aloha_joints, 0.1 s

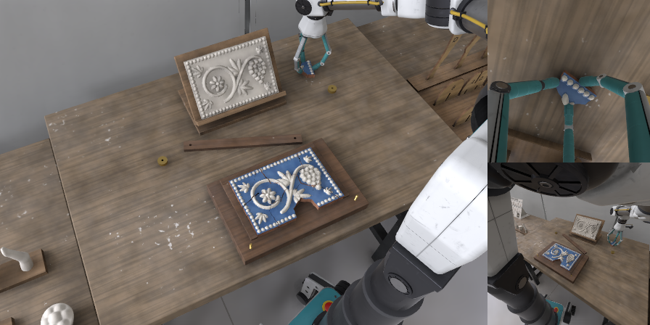R joints 60 43 -81 58 77 -68 -139, 632 -447 17, 0 0 -100, -91 42 0, 37, tips 0 -23 198, 21 13 199, -23 13 199. Torso joints 529. Base. Camera 26 398 997, 40 -37 -84, -68 -73 0
[1.044, 0.745, -1.418, 1.014, 1.341, -1.187, -2.418, 0.21, 0.000, -0.023, 0.198, 0.021, 0.013, 0.199, -0.023, 0.013, 0.199, 0.529, 0.000, 0.000, 0.000]

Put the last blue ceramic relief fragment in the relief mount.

[1.051, 0.759, -1.417, 1.041, 1.338, -1.203, -2.401, 0.12, 0.000, -0.008, 0.194, 0.001, 0.001, 0.192, -0.002, 0.001, 0.191, 0.529, 0.000, 0.000, 0.000]
